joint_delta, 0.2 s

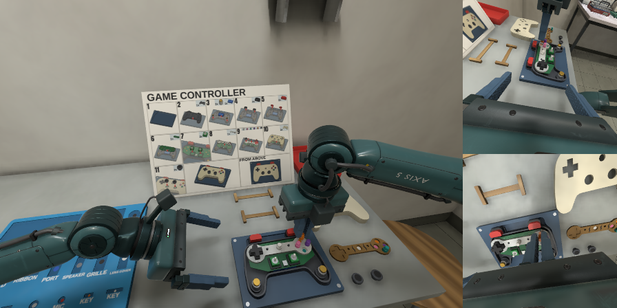R joints 79 45 -80 120 -95 96 -116, 381 -152 62, 0 0 -100, 18 -98 0, 7. L joints 44 57 -65 132 80 -36 -20, 337 29 63, 14 -85 -50, -99 -16 0, 110. Torso joints 256. Base. Head 0 36. Camera 117 0 450, 81 0 -58, 0 -100 0

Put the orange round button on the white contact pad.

R494500496497492493497498 B500500500
